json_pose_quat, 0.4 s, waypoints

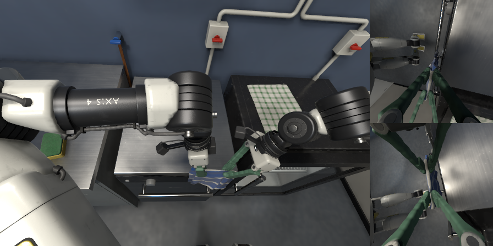R 414 72 977, -14 43 -89, 98 -5 -18, 3. L 418 159 976, -18 -20 -96, 98 -6 -17, 3. Camera 258 252 1498, 54 -7 -84, -2 -100 7
{"right": {"position": [0.414, 0.072, 0.977], "rotation": [0.213, -0.717, -0.656, -0.098], "gripper": 0.003}, "left": {"position": [0.418, 0.159, 0.976], "rotation": [0.009, 0.714, 0.687, -0.134], "gripper": 0.003}}

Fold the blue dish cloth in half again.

{"right": {"position": [0.434, 0.071, 0.962], "rotation": [0.206, -0.718, -0.658, -0.099], "gripper": 0.000}, "left": {"position": [0.438, 0.158, 0.961], "rotation": [0.013, 0.713, 0.689, -0.130], "gripper": 0.000}}
